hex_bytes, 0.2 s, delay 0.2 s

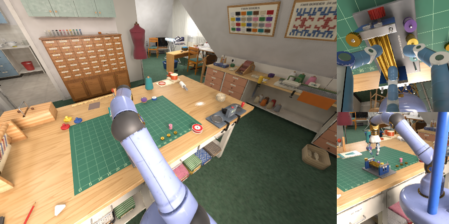R -228 547 573, 0 100 0, 99 0 -16, 38, tips 0 -27 147, 23 13 146, -23 13 147. Camera 689, 0 60 80, 100 0 0

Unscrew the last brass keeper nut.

78D7487F47FB7FE9D7BB0800800800800800800800800800
